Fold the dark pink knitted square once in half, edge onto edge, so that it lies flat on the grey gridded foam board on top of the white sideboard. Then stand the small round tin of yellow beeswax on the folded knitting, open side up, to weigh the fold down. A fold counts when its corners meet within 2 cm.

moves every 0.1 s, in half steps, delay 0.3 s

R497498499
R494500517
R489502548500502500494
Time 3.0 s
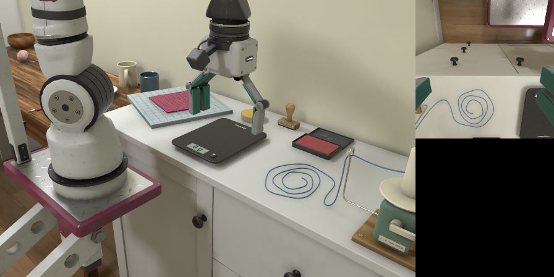C527 R509573407500600500427500568120e434473432

R483504576500504500500
R479506591503506501488
R479508597503506501500
R480508599503506501485
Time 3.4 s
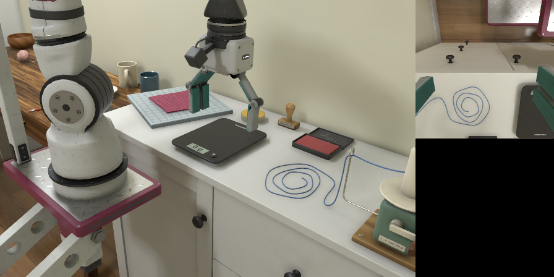C527 R508574414500600499428500569114e432474432

R478510600503508501500
R476510600503508501485
R477510598504508500500
R478512600505508502485
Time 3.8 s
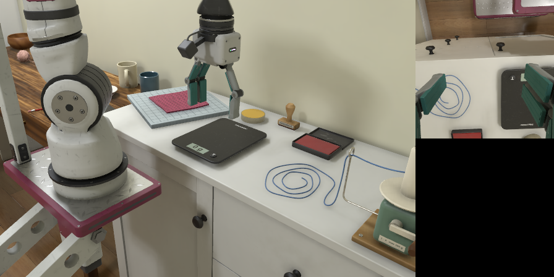C527 R503577435499600500431499572090e427474433

R479512602505508502500
R480512599503508501486
R479512597503510501500
R480514599505510502486
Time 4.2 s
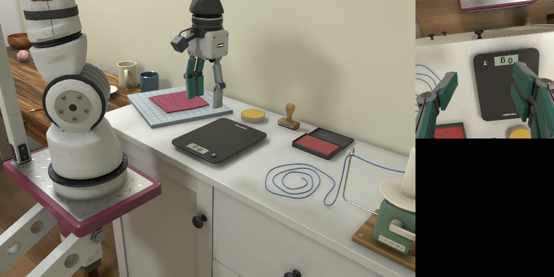C527 R499580457498600501436498577065e427474434

R480516599505508502500
R480518599504508500487
R480518599504508500500
R479518597503508503500
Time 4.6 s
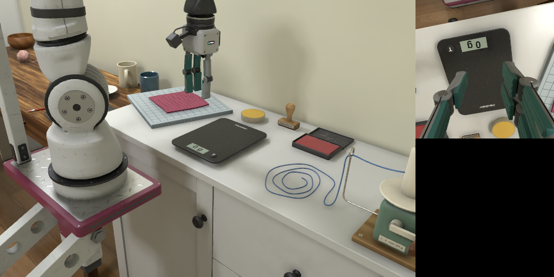C527 R494583478498600503441496581041e433474436

R479520597503508503500
R481524596504508500500
R481526596504506500500
R480530594503506501500
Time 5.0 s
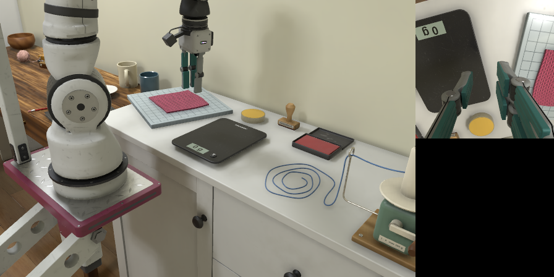C527 R490588500497600504446495584030e445474442

R481536590e563528559
R481542586503504501500
R486548571
R491552547
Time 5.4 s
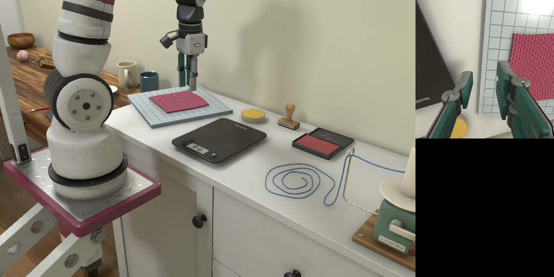C527 R486595521497600505450494587030e459478453

R496538523
R499514507
hold
hold
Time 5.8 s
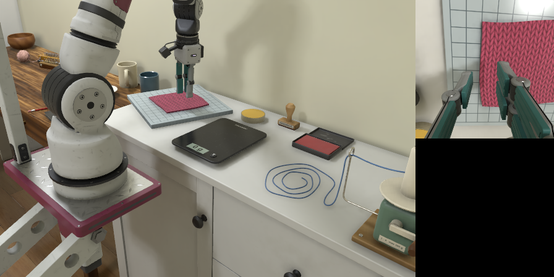C527 R483606534496600505452494587030e469485467

hold
hold
R501496497
R500494496
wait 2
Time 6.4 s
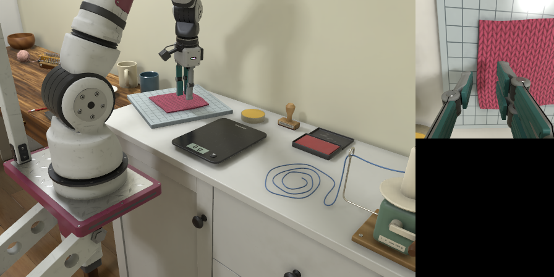C527 R483607535496600506452493587030e470486468

hold
R503518501
R508540503
R505544502
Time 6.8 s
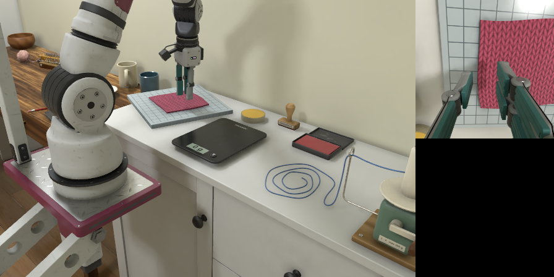C527 R483607535496600506452493587030e470486468

R503532501
R501520497
R499510498502502499495
R498502501
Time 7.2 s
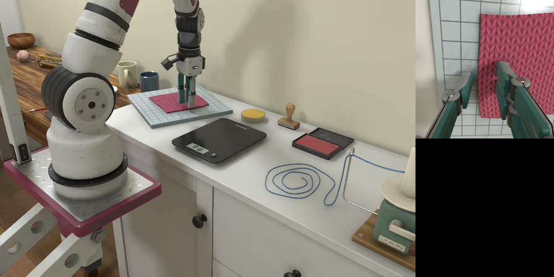C527 R484615535496600506452493587030e473489472

R498500501499500498489
R498500501
R498500501500500500491
R498500501
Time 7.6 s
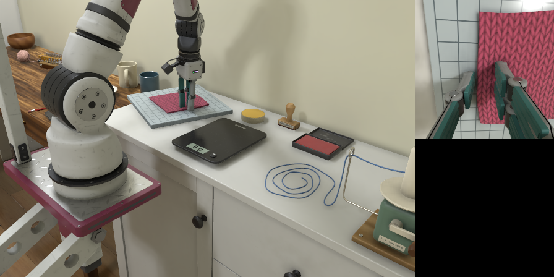C527 R484617536496600507452492588022e474491474

R497500499498500501495
R496500502498500501495
hold
hold
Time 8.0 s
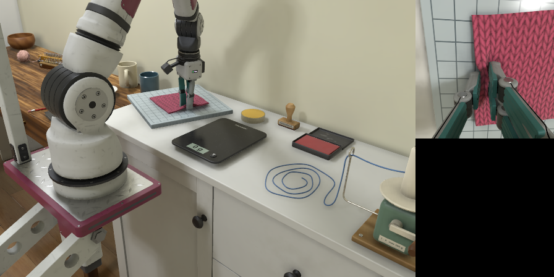C527 R484617536496600507452492587007e474491474

hold
R495480504496500495490
R491464510489500494500
R485456521481500490500
R479460532475500486500
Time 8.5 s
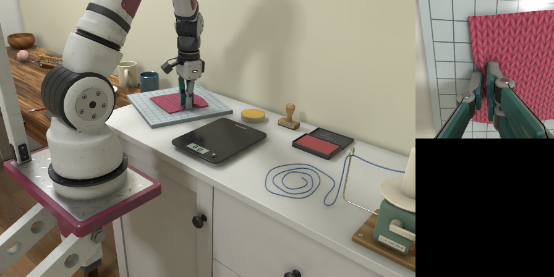C527 R484617537496600506452493588005e474491475

R474468541472502483500
R472478544472502483500
R473488545470500484500
R471494546470500484500
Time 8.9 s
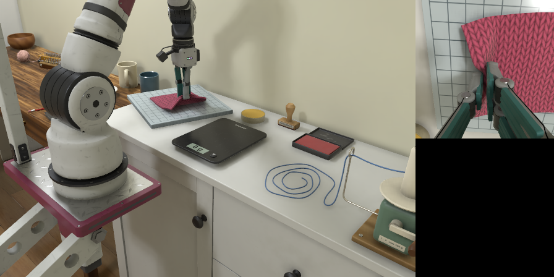C527 R481610541503600494452507588004e468491480

R471500544472502483500e479564582
R471506544472502483500
R473514545472500485500
R472522544475500486500
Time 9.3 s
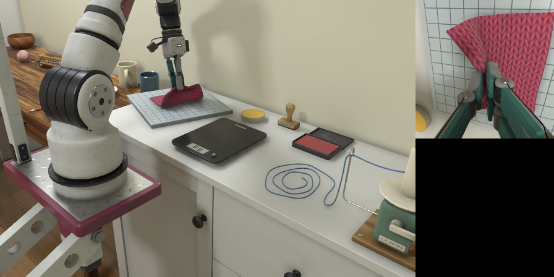C527 R476607552514595472455532584004e462500496

R479526534480500489500
R486526523486500493500
R493514509
R498504501
